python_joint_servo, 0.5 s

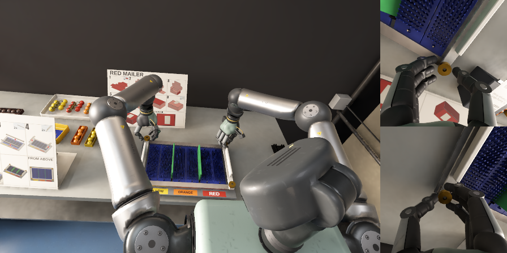R joints 113 2 -130 66 -65 40 32, 628 -66 44, -7 0 -100, -51 86 3, 23, tips 0 -19 145, 23 10 145, 0 22 148, -23 11 145. L joints 112 30 -127 66 -77 29 60, 634 328 51, -6 0 -100, -47 88 3, 36, tips 0 27 145, 23 -21 146, 0 -27 147, -23 -21 146. Torso joints 671. Base. Camera -83 214 806, 73 -9 -68, -2 -99 11
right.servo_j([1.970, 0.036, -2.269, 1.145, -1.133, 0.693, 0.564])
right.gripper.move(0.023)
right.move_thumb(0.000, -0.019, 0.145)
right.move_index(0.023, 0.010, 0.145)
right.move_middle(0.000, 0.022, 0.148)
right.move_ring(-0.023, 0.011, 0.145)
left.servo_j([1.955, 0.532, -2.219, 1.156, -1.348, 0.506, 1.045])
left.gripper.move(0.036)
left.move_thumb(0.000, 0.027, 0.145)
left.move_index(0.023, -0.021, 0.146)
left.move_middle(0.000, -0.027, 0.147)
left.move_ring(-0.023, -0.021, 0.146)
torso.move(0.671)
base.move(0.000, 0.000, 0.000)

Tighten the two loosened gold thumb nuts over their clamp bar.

right.servo_j([1.971, 0.035, -2.269, 1.144, -1.135, 0.695, 0.563])
right.gripper.move(0.009)
right.move_thumb(0.000, -0.013, 0.143)
right.move_middle(0.000, 0.012, 0.145)
right.move_ring(-0.023, 0.010, 0.145)
left.servo_j([1.958, 0.542, -2.216, 1.168, -1.345, 0.496, 2.134])
left.gripper.move(0.033)
left.move_thumb(0.000, 0.026, 0.145)
left.move_index(0.023, -0.024, 0.147)
left.move_middle(0.000, -0.025, 0.147)
left.move_ring(-0.023, -0.024, 0.146)
